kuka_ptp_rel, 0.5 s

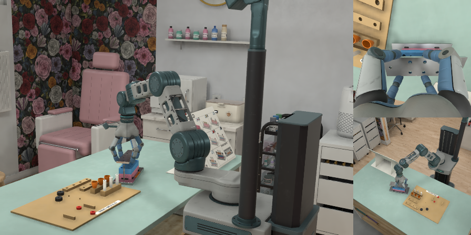R joints -4 27 31 86 -1 64 91, 628 -152 954, 0 1 -100, -39 -92 -1, 78, tips 0 -48 157, 48 0 157, 0 49 157, -49 0 157. Torso joints 593. Base. Camera -502 1385 1522, 49 -85 -20, -86 -50 3

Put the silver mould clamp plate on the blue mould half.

PTP_REL {A1 0.29, A2 -0.04, A3 0.83, A4 -0.24, A5 0.15, A6 -0.63, A7 -0.09}
GRIP(63.6)
SET_thumb({thumb_x 0.0, thumb_y -1.0, thumb_z 0.8})
SET_middle({middle_x -1.0, middle_y -1.0, middle_z 0.5})
